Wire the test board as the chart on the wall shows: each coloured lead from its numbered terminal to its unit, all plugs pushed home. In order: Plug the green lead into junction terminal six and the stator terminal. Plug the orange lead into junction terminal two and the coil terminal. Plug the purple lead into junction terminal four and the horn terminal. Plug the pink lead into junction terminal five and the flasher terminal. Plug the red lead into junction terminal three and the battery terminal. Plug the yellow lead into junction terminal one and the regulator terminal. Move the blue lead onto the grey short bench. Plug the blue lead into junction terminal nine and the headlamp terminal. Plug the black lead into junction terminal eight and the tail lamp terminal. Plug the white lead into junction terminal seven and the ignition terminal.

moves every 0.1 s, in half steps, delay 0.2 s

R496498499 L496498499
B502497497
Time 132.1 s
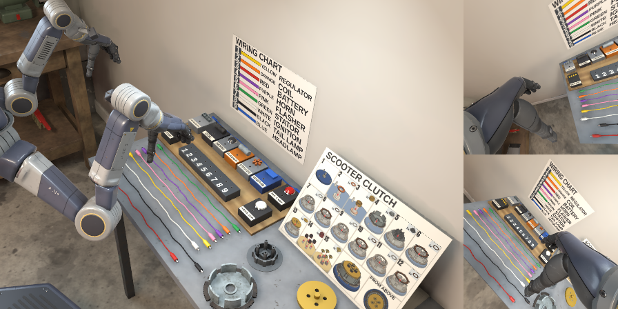C539 R464698499500600500559500580096t515488623i521606624m504606625r487607622l472604602e427713450 L404690591500600500441500419096t515512623i521394624m504394625r487393622l472396602e345702561

B508490491
B515479482
B522469473
B527460466
B531454461
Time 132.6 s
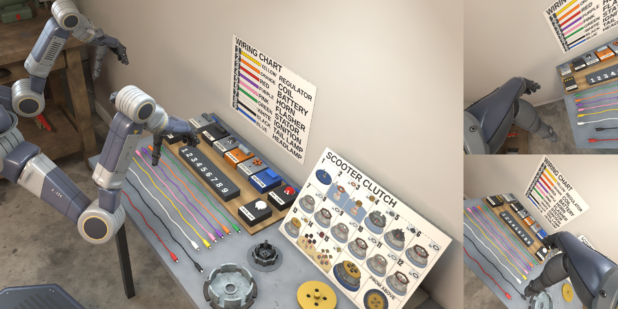C539 R470697494500600500563500578096t515488623i521606624m504606625r487607622l472604602e432713447 L414689588500600500438500422096t515512623i521394624m504394625r487393622l472396602e353702560

B534450457
B535449455
B534449456
B532452458
B529457463
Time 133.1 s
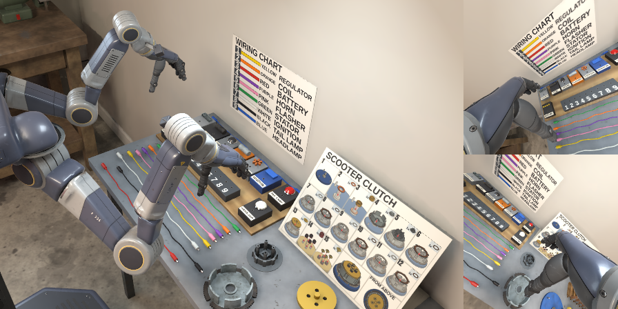C539 R503698465500600500574500567096t515488623i521606624m504606625r487607622l472604602e455713426 L463690567500600500426500433096t515512623i521394624m504394625r487393622l472396602e394702550

B525464469
B519473476
B512483485
L490498505 B505493494
hold
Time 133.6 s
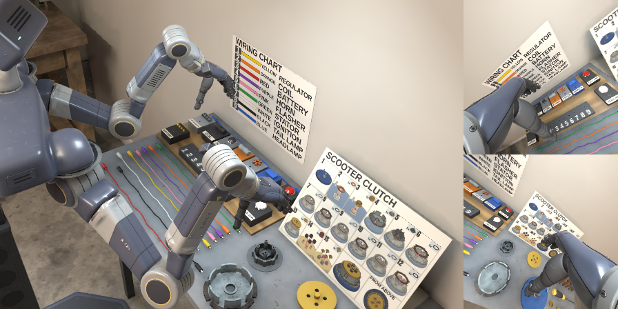C539 R524698440499600500582500558096t515488623i521606624m504606625r487607622l472604602e472713406 L496690546499600501419500442096t515512623i521394624m504394625r487393622l472396602e428702537

hold
hold
hold
hold
hold
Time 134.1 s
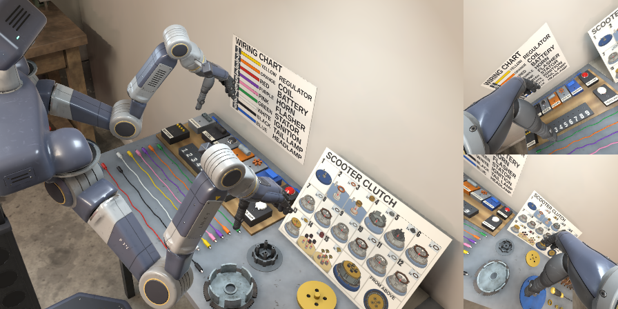C539 R523697440500600500582500558096t515488623i521606624m504606625r487607622l472604602e473713404 L496690546500600500418500442096t515512623i521394624m504394625r487393622l472396602e431702536

hold
hold
hold
hold
Li499500500m500507500r500502500
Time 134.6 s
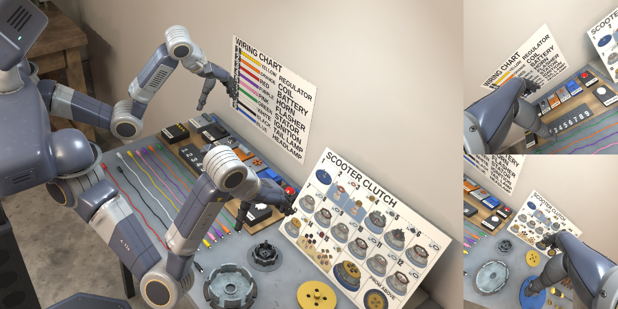C539 R523697440500600500582500557096t515488623i521606624m504606625r487607622l472604602e473713404 L496690546500600500418500442096t515512623i521394624m504394625r487393622l472396602e431702536

Li497500500m500533494r500520501l501508504
Li495500500m501556473r501552487l503537506
Li495500500m502552456r502563458l507561486
Lm502530460r502544447l507556457
Lm501509477r502516459l505528452
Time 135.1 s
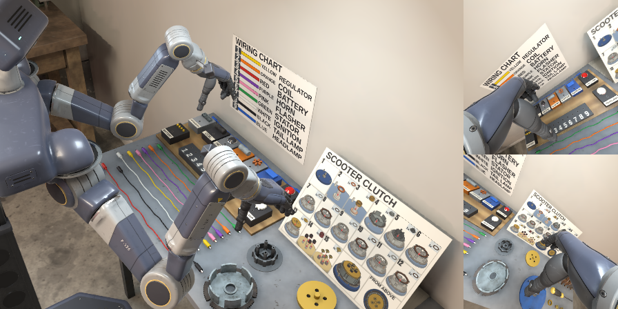C539 R524698440500600500582500557096t515488623i521606624m504606625r487607622l472604602e473713404 L496690546500600500418500442080t515512623i517395624m505439611r488430618l473418609e431702536

Lm501503491r501502485l501504470
Lm500501494r500500498l500499493
Lm500500496r500500498l500500498
Lr500499497l500500498
Ri498500500m500487500r500495501 Ll500500498
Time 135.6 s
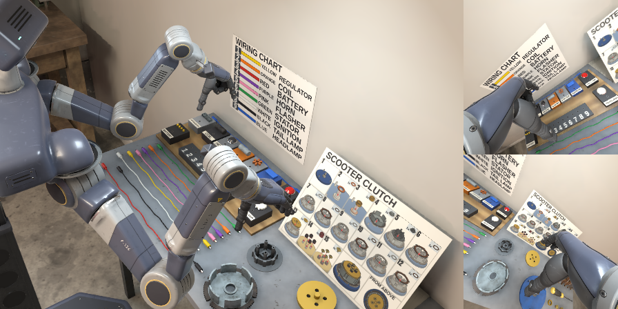C539 R524698440500600500582500557096t515488623i521606624m504606625r487607622l472604602e473713404 L496690546500600500418500442071t515512623i515395624m506457575r490460570l479461562e431702536

Ri496500500m500461491r500472499l501485506 Lr500500498
Ri495500500m501443468r501440477l505454502
Rm502452453r502440452l507436478
Ri498500500m502475459r504464447l506451454
Rl504479458
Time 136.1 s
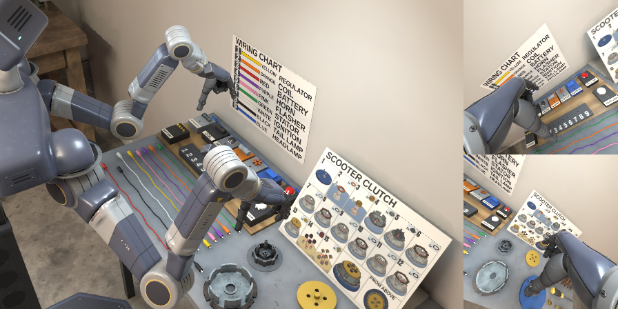C539 R524698440500600500582500557078t515488623i517605624m505557607r485561612l473574609e473713404 L496690546500600500418500442072t515512623i515395624m506457574r490460566l479461560e431702536

Rm501499492l501499476
Rm500500498
Rr500500499
R497504501l501500498 L496504501
R496516501e500518500 L496516501e500516500
